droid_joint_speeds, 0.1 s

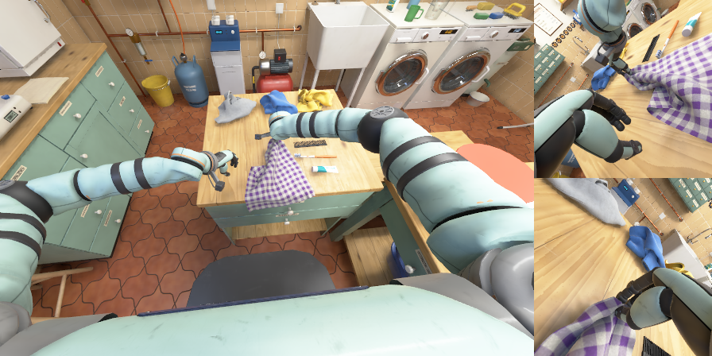R joints 79 26 -98 59 63 -55 100, 633 -99 856, 3 0 -100, 99 -13 3, 0, tips 9 41 101, 18 45 104, 2 47 106. L joints 55 51 -70 116 45 -62 73, 458 79 917, 11 -8 -99, -83 54 -14, 25, tips 12 -21 105, 18 -59 105, 3 -59 105. Torso joints 308. Base. Head -6 54. Camera 98 -6 1422, 53 -6 -85, -10 -100 1

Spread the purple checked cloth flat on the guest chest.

[0.00, 0.00, 0.00, 0.00, 0.00, 0.00, 0.00, 1.00, 0.000, 0.000, 0.000, 0.000, 0.000, 0.000, 0.000, 0.000, 0.000, -0.09, -0.01, 0.04, 0.05, -0.16, -0.02, 0.08, 0.38, 0.000, 0.000, 0.000, 0.000, 0.000, 0.000, 0.000, 0.000, 0.000, 0.000, 0.000, 0.000, 0.00, 0.00, 0.00]
